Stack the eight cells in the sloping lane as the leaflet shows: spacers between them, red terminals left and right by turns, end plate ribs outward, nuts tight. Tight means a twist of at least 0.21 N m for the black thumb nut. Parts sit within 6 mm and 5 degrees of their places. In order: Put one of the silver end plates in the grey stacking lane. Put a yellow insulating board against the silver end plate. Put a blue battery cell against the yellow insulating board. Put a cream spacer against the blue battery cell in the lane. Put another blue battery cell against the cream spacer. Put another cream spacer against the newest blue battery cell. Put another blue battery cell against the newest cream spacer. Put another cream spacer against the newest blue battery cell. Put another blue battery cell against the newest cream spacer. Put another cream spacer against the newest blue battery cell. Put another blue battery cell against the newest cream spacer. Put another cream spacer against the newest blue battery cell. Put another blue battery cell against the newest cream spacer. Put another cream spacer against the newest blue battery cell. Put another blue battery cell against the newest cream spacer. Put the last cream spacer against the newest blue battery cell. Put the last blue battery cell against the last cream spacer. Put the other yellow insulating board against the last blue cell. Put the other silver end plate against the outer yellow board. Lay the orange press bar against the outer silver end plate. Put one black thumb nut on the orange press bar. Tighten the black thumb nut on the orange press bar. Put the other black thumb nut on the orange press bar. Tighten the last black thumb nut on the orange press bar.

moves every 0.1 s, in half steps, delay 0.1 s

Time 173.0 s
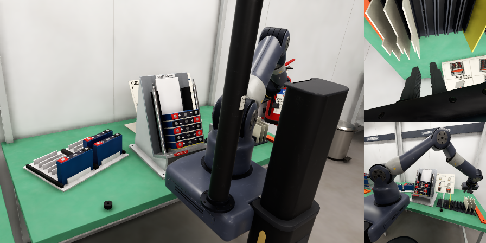C523 R603635611468582547424508435019e587536522

R513544512490514506500
R507544506495510503500
R501542502498504501500
R498532499
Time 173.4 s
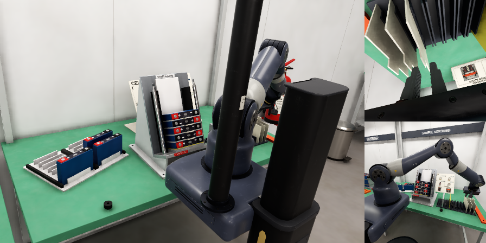C523 R606645613468584544418500442019e590547527

R498520499
R498508499
hold
hold
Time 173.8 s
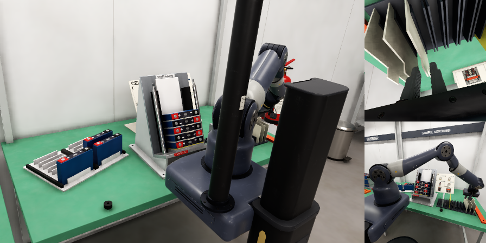C523 R606649614468584544418500442019e590551528

R499498498500500500481
hold
hold
hold
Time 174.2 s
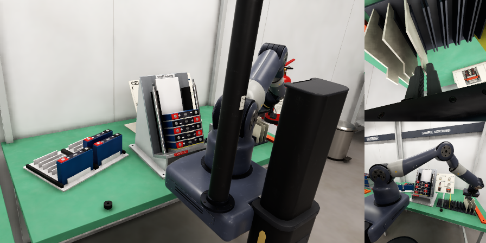C523 R606649614468584544418500442004e590551528

hold
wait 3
R497498497
hold
hold
